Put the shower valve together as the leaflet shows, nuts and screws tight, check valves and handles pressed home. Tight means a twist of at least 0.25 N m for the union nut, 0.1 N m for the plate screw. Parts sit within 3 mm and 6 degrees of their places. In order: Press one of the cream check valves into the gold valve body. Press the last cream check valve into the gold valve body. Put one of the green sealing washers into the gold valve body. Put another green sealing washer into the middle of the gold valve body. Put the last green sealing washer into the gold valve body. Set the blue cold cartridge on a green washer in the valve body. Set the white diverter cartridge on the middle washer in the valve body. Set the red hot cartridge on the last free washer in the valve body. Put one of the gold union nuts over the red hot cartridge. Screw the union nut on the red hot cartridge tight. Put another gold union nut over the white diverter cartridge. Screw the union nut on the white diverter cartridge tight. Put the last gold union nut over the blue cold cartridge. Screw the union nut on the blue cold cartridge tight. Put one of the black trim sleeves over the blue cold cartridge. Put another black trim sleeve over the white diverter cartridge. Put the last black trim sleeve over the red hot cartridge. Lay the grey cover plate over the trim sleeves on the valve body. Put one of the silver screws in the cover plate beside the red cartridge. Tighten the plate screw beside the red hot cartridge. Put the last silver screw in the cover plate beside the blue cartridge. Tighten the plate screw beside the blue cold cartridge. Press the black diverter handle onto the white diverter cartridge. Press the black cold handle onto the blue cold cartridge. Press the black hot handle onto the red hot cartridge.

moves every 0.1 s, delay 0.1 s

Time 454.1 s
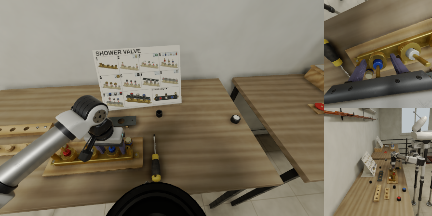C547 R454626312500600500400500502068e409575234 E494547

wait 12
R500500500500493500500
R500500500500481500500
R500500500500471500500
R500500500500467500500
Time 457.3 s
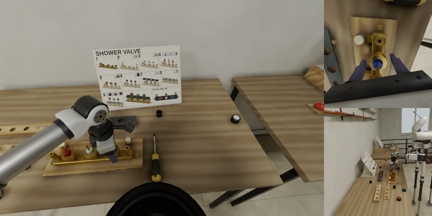C547 R454626312499600500542500409068e410564233 E494547

R500500500500467500500
R500500500500467500500
R500500500500467500500
R500500500500467500500
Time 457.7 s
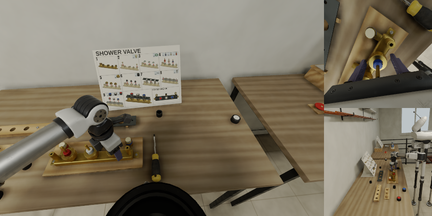C547 R454626312499600499578500438068e411561234 E494547

R500500500501467500500
R500500500501467501500
R500500500500467501500
R500500500500474500500
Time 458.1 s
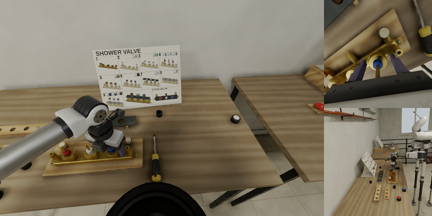C547 R454626312499600499598501479068e411558233 E494547

R500500500500486500500
hold
hold
hold
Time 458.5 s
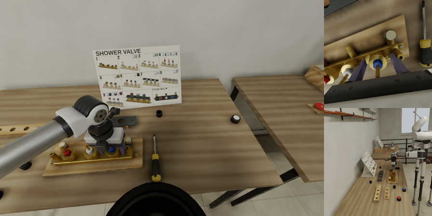C547 R454626312499600499600501498068e412556234 E494547

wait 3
R499500500500500500460
R499500500500500500460
R500500500500500500460
hold
R500500500500500500460
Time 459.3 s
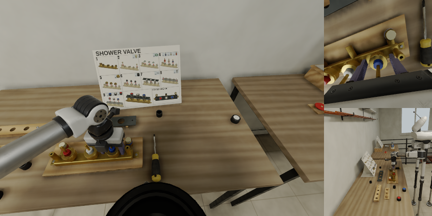C547 R454626312499600499600501497055e412556233 E494547

R500500500500500500460
R500500500500500500490
R500500500500500500490
R500500500500500500490
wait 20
R500500500500509500500
R500500500500524500500
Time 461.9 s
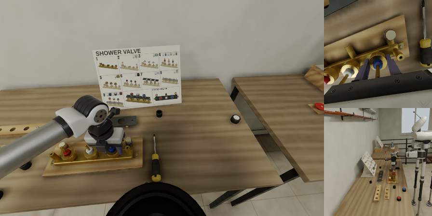C547 R454626312499600499600501497045e412556234 E494547

R499500500500537500500
R499500500500542500500
R500500500500543499500
R500500500499543499500
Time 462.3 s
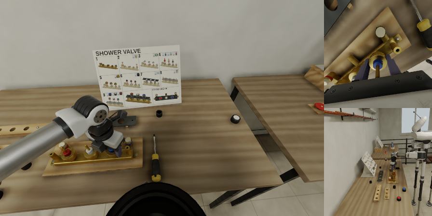C547 R454626312499600499590501456045e411559233 E494547

R500500500499543500500
R500500501499543500500
R500500501500543500500
R500500501500543499500
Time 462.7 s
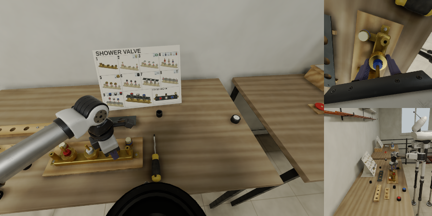C547 R454626312499600499549500413045e411562234 E494547

R500500500500543499500
R500500500499543500500
R500500500499543500500
R500500500499543500500
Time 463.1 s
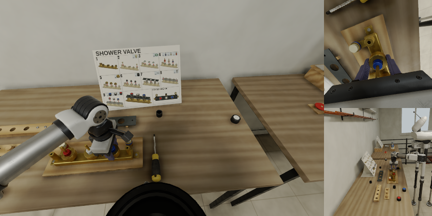C547 R454626312499600500491500400045e410566233 E494547

R500500500499543500500
R500500500499543500500
R500500500499543500500
R500500500499543500500
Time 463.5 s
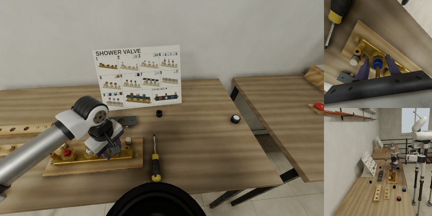C547 R454626312499600500443500418045e410569233 E494547

R500500500499543500500
R500500500499543500500
R500500500499543500500
R500500500499534500500
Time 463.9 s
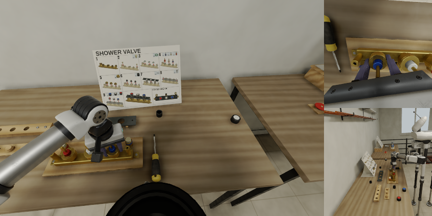C547 R454626312500600500404500472045e409572234 E494547

R500500500500519500500
R500500500500495500500
hold
hold
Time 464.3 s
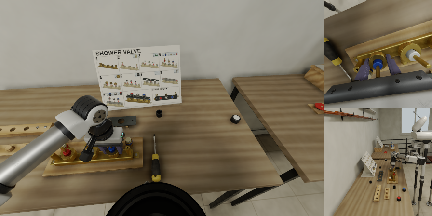C547 R454626312500600500400500496045e409573234 E494547

R500500500
hold
R500500500500500500524
hold
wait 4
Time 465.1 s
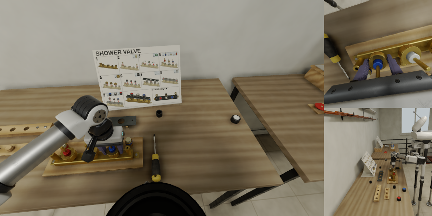C547 R454626312500600500400500492050e409572234 E494547

hold
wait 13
R500500500500496500500
R500500500500485500500
R500500500500473500500
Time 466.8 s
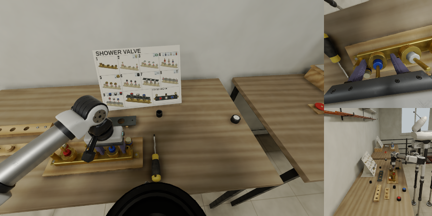C547 R454626312500600500400500492069e409572234 E494547

R500500500500467500500
R500500500500467500500
R500500499500467500500
R500500499500467500500
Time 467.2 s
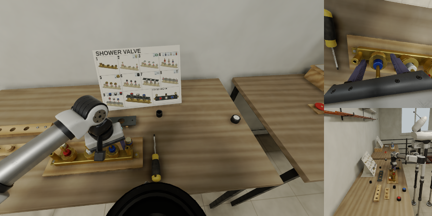C547 R454626312500600500410500457069e409570234 E494547

R500500500500467500500
R500500500500467500500
R501500500500471500500
R501500500500482500500
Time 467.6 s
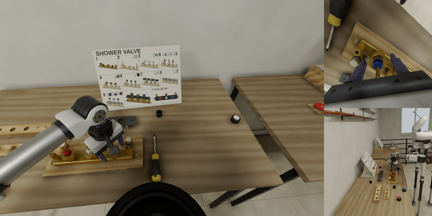C547 R454626312500600500438500421069e410568233 E494547

hold
hold
hold
hold
hold
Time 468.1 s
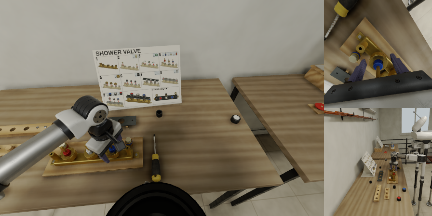C547 R454626312500600500457500410069e410567234 E494547

hold
R499500500500500500460
R499500500500500500460
R500500500500500500460
R500500500500500500460
R500500500500500500460
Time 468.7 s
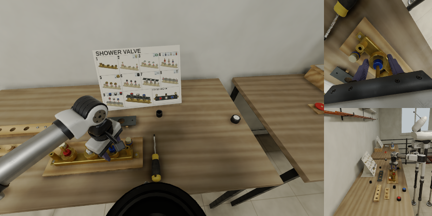C547 R454626312500600500457500410046e410567233 E494547

R500500500501500500490
R500500500501500500490
R500500500500500500490
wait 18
R500500500500501500500
R500500500500505500500
R500500500500510500500
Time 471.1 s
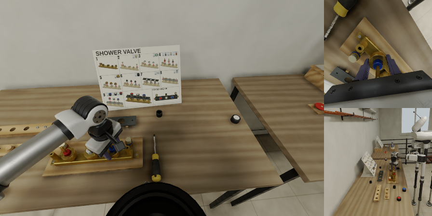C547 R454626312500600500457500410045e410567233 E494547

R501500500500512500500
R501500500500509500500
R500500500500506500500
R500500500500504500500
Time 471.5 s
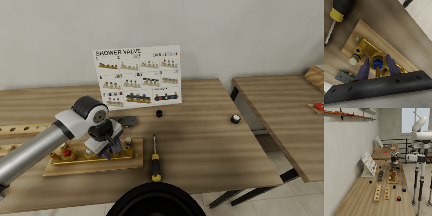C547 R454626312500600500446500416045e410567233 E494547

R500500500500504500500
R500500500500505500500
R500500500500500500500
hold
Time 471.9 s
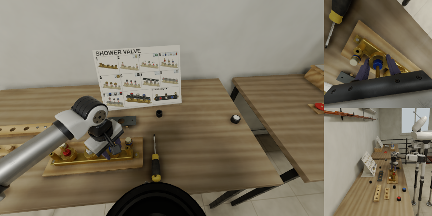C547 R454626312500600500443500418045e410568233 E494547

hold
R500500500500499500500
hold
R500500500500499500524
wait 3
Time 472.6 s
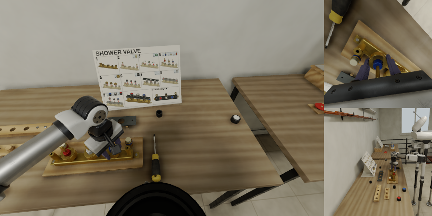C547 R454626312500600500443500418045e410568233 E494547

hold
hold
hold
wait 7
R500490500500501500500
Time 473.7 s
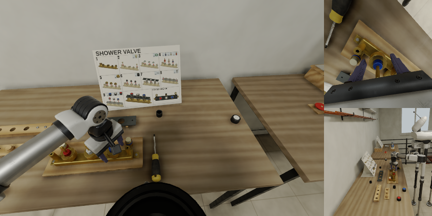C547 R454626312500600500444500417069e410568233 E494547

R500479500500503500500
R500466500500505500500
R501458502500507500503
R507457510500510500500
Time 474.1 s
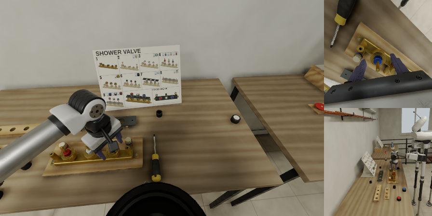C547 R454619312500600500441500419069e410564233 E494547

R514465519500512500495
R523482531500513500500
R529498540500513500489
R533506544499513500500
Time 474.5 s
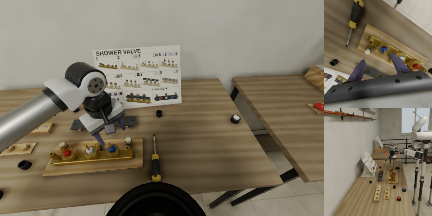C547 R459605319500600501429500429072e410557243 E494547

R533507544500512500500
R532507544501512500496
R532508543501512500493
R532508544500513500500
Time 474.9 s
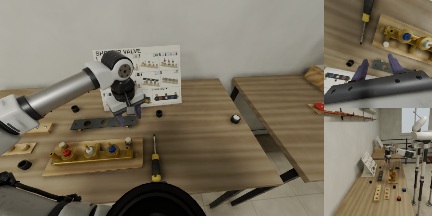C547 R472607336500600500418500443057e413556269 E494547

R533507545500512500497
R533507545501512499500
R533508544501512499497
R530514540501512500500
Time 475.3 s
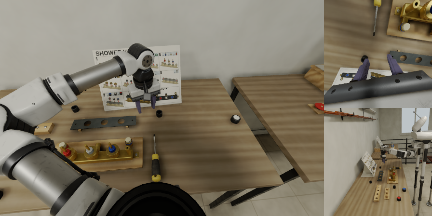C547 R484610352499600499410499456051e421557291 E494547

R526522535501510500500
R516533523501506500500
R507539511
R502536504
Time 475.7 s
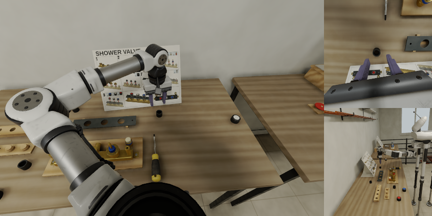C547 R496619368500600499405500470048e430562306 E494547

R502528502
R501517501
R500510500
hold
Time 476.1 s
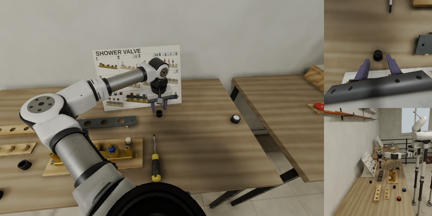C547 R497630369500600500404500470048e431568308 E494547

hold
R500500500
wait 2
R500503500500500500503
R500506500500500500496
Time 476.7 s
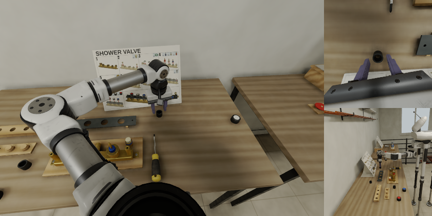C547 R497631369500600500405500470048e430568308 E494547

R500511501
R500513501500500500495
R500513500
R500510500
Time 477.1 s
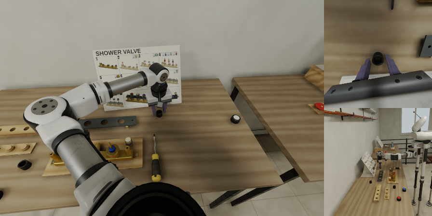C547 R497636369500600500405500470043e431570308 E494547

R500507500
R500504501
hold
hold
